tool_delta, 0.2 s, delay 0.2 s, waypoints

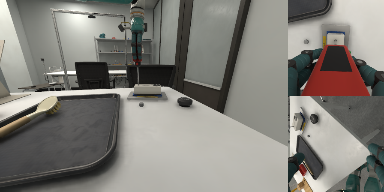R 369 -45 129, -47 77 44, 56 64 -52, 109, tips 0 -64 145, 12 63 146, -12 62 147. L -27 -32 522, 1 100 1, 6 -1 100, 35, tips 0 25 145, 12 -27 146, -12 -27 146. Base. Head 22 17. Camera 915, 0 29 96, 100 0 0

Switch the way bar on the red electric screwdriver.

R500500500500500500501t500500500i500500500m500499500 L500501505501500500485t500470487i500525491m500524492 B500500500 E501500
